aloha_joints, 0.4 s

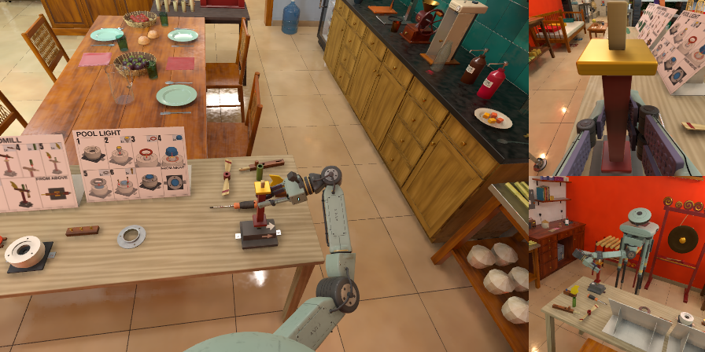R joints 62 78 -58 67 -45 102 -69, 753 -129 222, 0 93 -38, 100 0 0, 23. Torso joints 621. Base. Camera 137 11 1020, 67 -15 -73, -15 -99 7
[1.081, 1.367, -1.005, 1.166, -0.779, 1.782, -1.204, 0.19, 0.621, 0.000, 0.000, 0.000]

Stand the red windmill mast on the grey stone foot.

[1.084, 1.348, -1.013, 1.168, -0.792, 1.781, -1.219, 0.00, 0.621, 0.000, 0.000, 0.000]
